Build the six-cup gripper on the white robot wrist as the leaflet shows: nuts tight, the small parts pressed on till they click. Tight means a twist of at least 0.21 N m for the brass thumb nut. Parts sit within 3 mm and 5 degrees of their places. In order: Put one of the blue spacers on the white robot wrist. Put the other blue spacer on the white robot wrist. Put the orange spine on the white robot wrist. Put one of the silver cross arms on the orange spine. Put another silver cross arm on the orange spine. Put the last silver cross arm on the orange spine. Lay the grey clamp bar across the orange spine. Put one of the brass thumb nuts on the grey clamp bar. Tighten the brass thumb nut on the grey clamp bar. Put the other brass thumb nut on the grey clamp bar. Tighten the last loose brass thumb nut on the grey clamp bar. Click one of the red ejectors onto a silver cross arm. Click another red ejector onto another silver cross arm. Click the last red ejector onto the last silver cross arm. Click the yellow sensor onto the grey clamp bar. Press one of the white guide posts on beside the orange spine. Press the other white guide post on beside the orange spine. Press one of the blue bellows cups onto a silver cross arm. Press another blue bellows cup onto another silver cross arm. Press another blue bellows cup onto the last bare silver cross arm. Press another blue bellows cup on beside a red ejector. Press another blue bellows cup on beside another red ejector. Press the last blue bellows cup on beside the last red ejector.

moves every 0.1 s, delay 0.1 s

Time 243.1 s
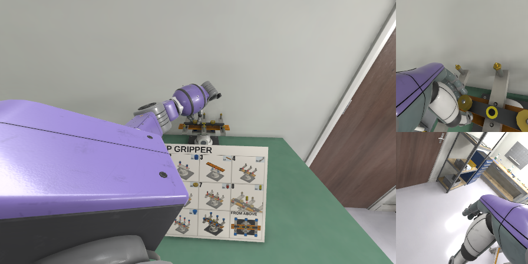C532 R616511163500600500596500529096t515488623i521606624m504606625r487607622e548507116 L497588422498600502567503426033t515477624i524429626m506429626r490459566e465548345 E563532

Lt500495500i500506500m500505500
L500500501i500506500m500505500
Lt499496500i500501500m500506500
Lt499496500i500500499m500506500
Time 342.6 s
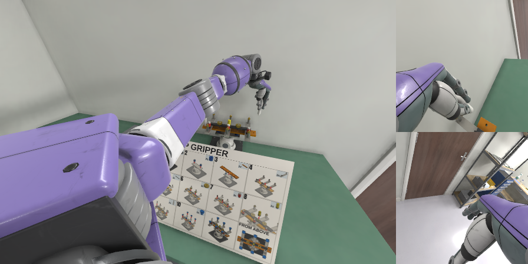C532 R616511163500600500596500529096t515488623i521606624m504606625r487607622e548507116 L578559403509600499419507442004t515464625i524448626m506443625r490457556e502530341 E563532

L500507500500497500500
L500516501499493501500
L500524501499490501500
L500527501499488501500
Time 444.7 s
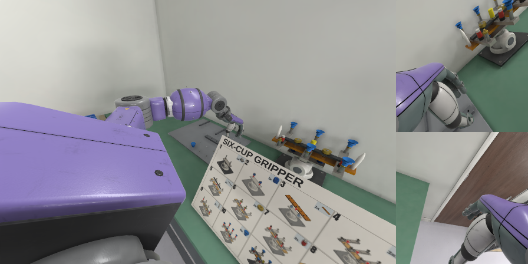C532 R616511163500600500596500529096t515488623i521606624m504606625r487607622e548507116 L542592386503600502412503452041t515481624i524425626m506425626r490460566e452541343 E563532

L452519526500497500500
L453519526500497501500
L454519525500497501500
L453519525500497500500
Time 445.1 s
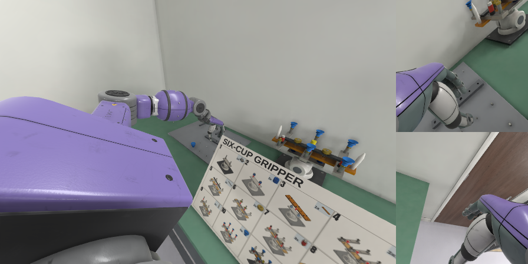C532 R616511163500600500596500529096t515488623i521606624m504606625r487607622e548507116 L522600397503600501414503449041t515481624i524425626m506425626r490460566e443536340 E563532

L455517525
L458516523500498500500
L465514519500498501500
L470512516501498501500
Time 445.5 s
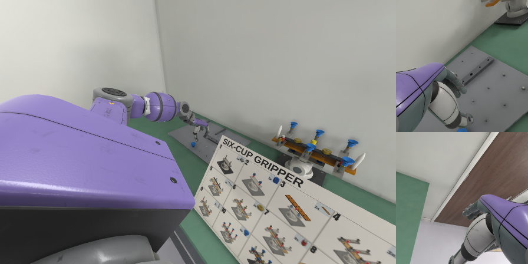C532 R616511163500600500596500529096t515488623i521606624m504606625r487607622e548507116 L502608408503600501416503445041t515481624i524425626m506425626r490460566e441535338 E563532

L479509511
L484506508500499500500
L491503505
L497501502
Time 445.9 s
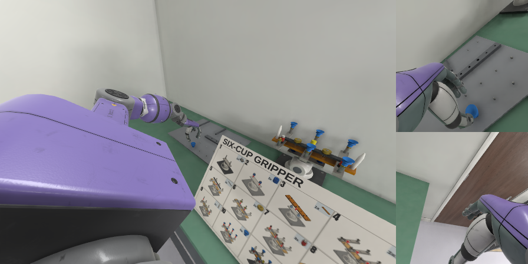C532 R616511163500600500596500529096t515488623i521606624m504606625r487607622e548507116 L494611412503600502417503444041t515481624i524425626m506425626r490460566e441536339 E563532

hold
hold
L501506499
L501512498
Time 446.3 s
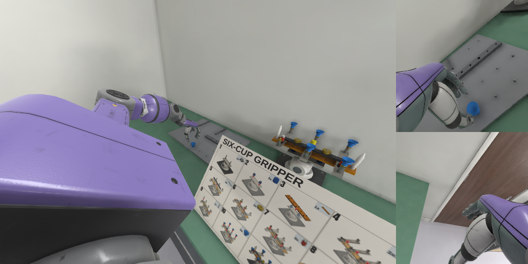C532 R616511163500600500596500529096t515488623i521606624m504606625r487607622e547507116 L493611413502600501417503444041t515481624i524425626m506425626r490460566e441536339 E563532

L501516498
L501515499
L500515500
L500514500
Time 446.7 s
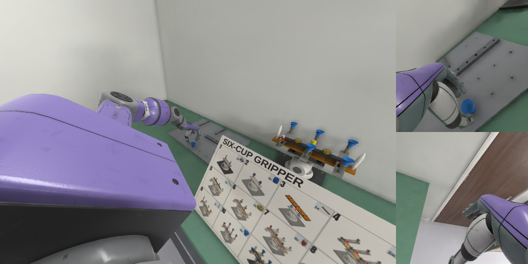C532 R616511163500600500596500529096t515488623i521606624m504606625r487607622e548507116 L493617412503600501417503444041t515481624i524425626m506425626r490460566e443538339 E563532

L500511500
L500507500
L500504500
hold
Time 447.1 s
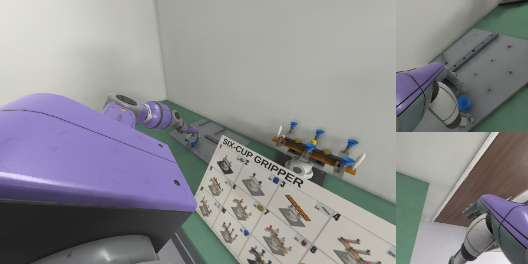C532 R616511163500600500596500529096t515488623i521606624m504606625r487607622e548507116 L493621412503600501417503444041t515481624i524425626m506425626r490460566e444541340 E563532

hold
hold
Lt500495500i500505500m500505500
hold
Lt500495500i500506500m500506500
